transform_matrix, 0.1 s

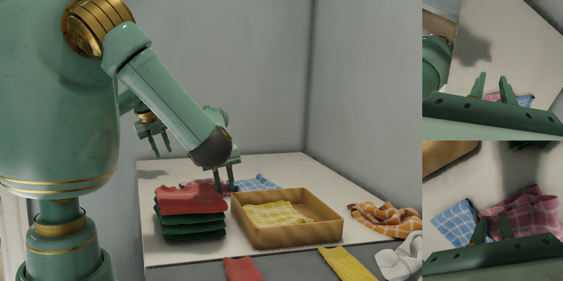R 433 -149 821, 17 -10 -98, -85 49 -20, 26. L 360 93 892, 35 -2 -94, 89 -30 34, 30. Base. Camera -233 -977 1222, 58 78 -24, 81 -59 1
right matrix: -0.495 -0.851 0.173 0.433 -0.869 0.485 -0.099 -0.149 0.001 -0.199 -0.980 0.821; gripper: 0.026
left matrix: 0.284 0.891 0.353 0.360 0.954 -0.298 -0.016 0.093 0.091 0.341 -0.936 0.892; gripper: 0.030
base: 0.000 0.000 0.000

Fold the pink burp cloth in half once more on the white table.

right matrix: -0.495 -0.851 0.174 0.432 -0.869 0.485 -0.100 -0.149 0.001 -0.200 -0.980 0.820; gripper: 0.021
left matrix: 0.284 0.892 0.353 0.360 0.954 -0.298 -0.016 0.092 0.091 0.341 -0.936 0.892
